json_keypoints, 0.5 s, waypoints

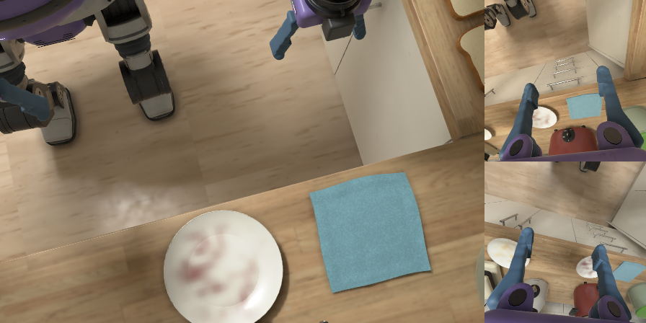R 443 40 1139, 0 0 -100, 0 100 0, 100. L 417 467 1081, 0 0 -100, 0 100 0, 100. Camera 713 277 1787, -21 6 -98, 26 97 0
{"right": {"points": [442.5, 40.5, 1259.3, 442.6, -19.5, 1139.3, 442.6, 100.5, 1139.4]}, "left": {"points": [416.8, 466.7, 1200.6, 416.8, 526.8, 1080.6, 417.0, 406.8, 1080.6]}}

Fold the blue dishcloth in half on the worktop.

{"right": {"points": [442.6, 40.6, 1217.8, 442.7, -19.4, 1097.8, 442.7, 100.6, 1097.9]}, "left": {"points": [416.7, 466.8, 1159.0, 416.8, 526.8, 1039.0, 417.0, 406.8, 1039.0]}}
